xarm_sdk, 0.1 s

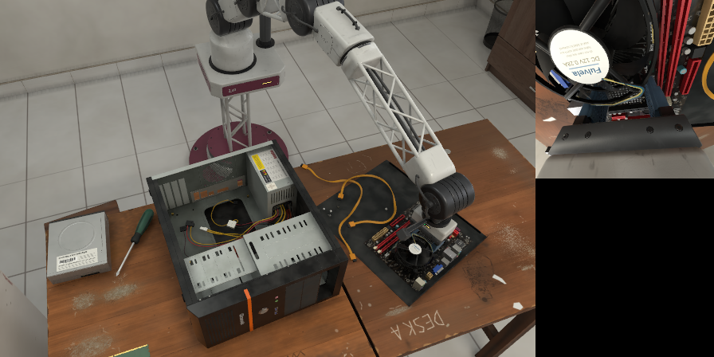R 1194 210 23, 0 0 -100, -94 -34 0, 58. Camera 1664 -393 1034, -61 21 -76, 32 95 0
arm.set_servo_cartesian([1194.0, 209.7, 23.5, 179.9, 0.0, -70.2])
arm.set_gripper_position(522)

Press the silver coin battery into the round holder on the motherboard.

arm.set_servo_cartesian([1194.0, 209.7, 25.6, 179.9, 0.1, -70.2])
